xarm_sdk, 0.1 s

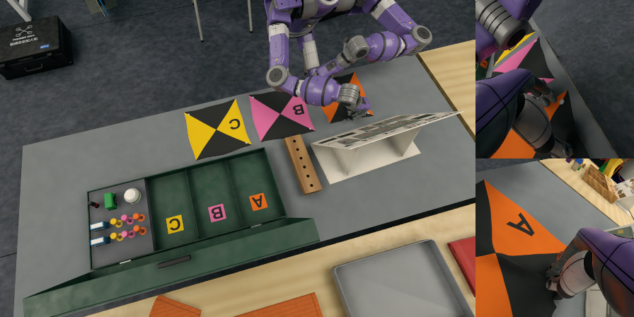R 564 14 15, 0 0 -100, -2 100 0, 0, tips 15 39 124, 21 50 126, 2 47 124, -13 47 122. L 371 -61 17, 1 4 -100, -2 100 4, 70, tips 15 -4 125, 21 -89 125, 4 -90 125, -12 -90 122. Base. Camera 1046 -617 1022, -37 8 -93, 25 97 -2
right.set_servo_cartesian([564.0, 13.6, 14.9, -180.0, -0.1, -178.9])
right.set_gripper_position(0)
right.move_thumb(15.3, 38.7, 123.8)
right.move_index(21.3, 49.8, 125.5)
right.move_middle(2.5, 46.6, 124.3)
right.move_ring(-12.8, 46.5, 121.5)
left.set_servo_cartesian([371.5, -61.2, 17.2, 177.9, 0.4, -179.0])
left.set_gripper_position(621)
left.move_thumb(14.9, -4.3, 124.6)
left.move_index(21.2, -88.7, 125.3)
left.move_middle(4.2, -90.3, 125.4)
left.move_ring(-12.5, -90.1, 121.9)
base.move(0.0, 0.0, 0.0)

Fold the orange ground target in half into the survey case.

right.set_servo_cartesian([564.4, 13.6, 13.8, -180.0, -0.1, -178.9])
right.move_thumb(19.2, 71.9, 106.7)
right.move_index(18.3, 26.8, 113.5)
right.move_middle(5.5, 37.7, 119.2)
left.set_servo_cartesian([371.6, -59.1, 27.2, 177.7, 0.3, -179.1])
left.set_gripper_position(508)
left.move_thumb(15.4, -17.4, 124.1)
left.move_index(21.2, -81.0, 125.3)
left.move_middle(4.2, -86.6, 125.0)
left.move_ring(-12.5, -84.1, 121.9)
base.move(0.0, 0.1, 0.0)
